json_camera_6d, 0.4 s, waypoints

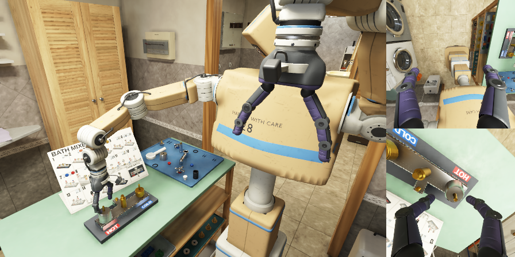R -360 307 868, -2 91 41, -14 40 -90, 63, tips 0 -40 146, 0 40 147. L 145 19 368, -2 92 40, -78 -26 56, 126, tips 0 75 146, 0 -74 147. Base. Camera 759, 1 -91 -40
{"right": {"position": [-0.360, 0.307, 0.868], "rotation": [0.990, 0.074, -0.120, -0.140, 0.403, -0.904], "gripper": 0.063, "thumb": [0.000, -0.040, 0.146], "index": [0.000, 0.040, 0.147]}, "left": {"position": [0.145, 0.019, 0.368], "rotation": [-0.619, 0.298, -0.726, -0.785, -0.260, 0.562], "gripper": 0.126, "thumb": [0.000, 0.075, 0.146], "index": [0.000, -0.074, 0.147]}, "base": [0.000, 0.000, 0.000]}

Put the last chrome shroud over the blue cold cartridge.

{"right": {"position": [-0.296, 0.222, 0.986], "rotation": [0.997, -0.018, 0.070, 0.072, 0.410, -0.909], "gripper": 0.066, "thumb": [0.000, -0.041, 0.146], "index": [0.000, 0.041, 0.147]}, "left": {"position": [0.145, 0.019, 0.368], "rotation": [-0.619, 0.298, -0.727, -0.785, -0.260, 0.562], "gripper": 0.126, "thumb": [0.000, 0.075, 0.146], "index": [0.000, -0.074, 0.147]}, "base": [0.000, 0.000, 0.000]}
